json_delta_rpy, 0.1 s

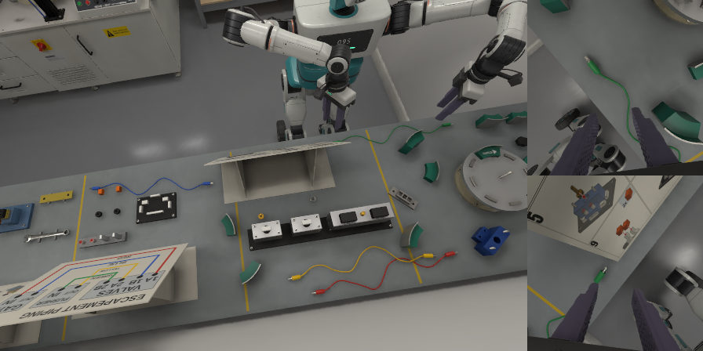R 415 -79 103, 13 9 -99, -86 -49 -16, 50. L 431 315 106, 0 -6 -100, 89 -45 2, 50. Base. Camera 920 -341 894, -38 -2 -93, 11 99 -6

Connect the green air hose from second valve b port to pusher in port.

{"right": {"position": {"x": 4.4, "y": 4.5, "z": -3.6}, "rotation": {"roll": 0.6, "pitch": -0.1, "yaw": -3.8}}, "left": {"position": {"x": 0.4, "y": 8.3, "z": -3.1}, "rotation": {"roll": -0.5, "pitch": -0.1, "yaw": 4.1}}}
